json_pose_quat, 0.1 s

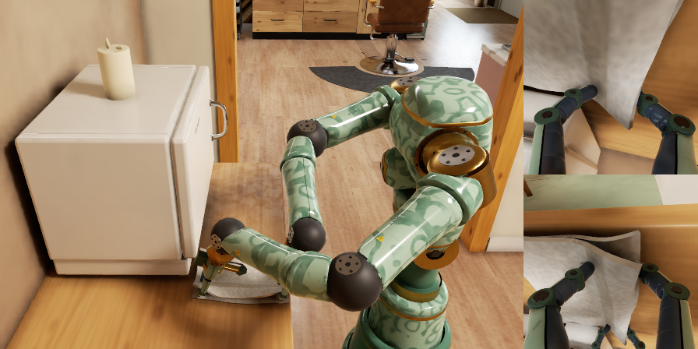R 340 153 905, 25 -20 -95, 6 98 -20, 22, tips 0 -18 96, 0 15 96. L 501 143 904, 37 -20 -91, 8 98 -19, 23, tips 0 19 96, 0 -15 97. Camera 379 851 1603, 0 -85 -52, -100 0 0
{"right": {"position": [0.340, 0.153, 0.905], "rotation": [0.129, 0.016, 0.986, -0.101], "gripper": 0.022, "thumb": [0.000, -0.018, 0.096], "index": [0.000, 0.015, 0.096]}, "left": {"position": [0.501, 0.143, 0.904], "rotation": [0.190, 0.020, 0.976, -0.100], "gripper": 0.023, "thumb": [0.000, 0.019, 0.096], "index": [0.000, -0.015, 0.097]}}

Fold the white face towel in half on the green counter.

{"right": {"position": [0.341, 0.154, 0.905], "rotation": [0.129, 0.013, 0.987, -0.093], "gripper": 0.039, "thumb": [0.000, -0.025, 0.096], "index": [0.000, 0.024, 0.096]}, "left": {"rotation": [0.190, 0.019, 0.977, -0.098], "gripper": 0.039, "thumb": [0.000, 0.025, 0.096], "index": [0.000, -0.024, 0.097]}}
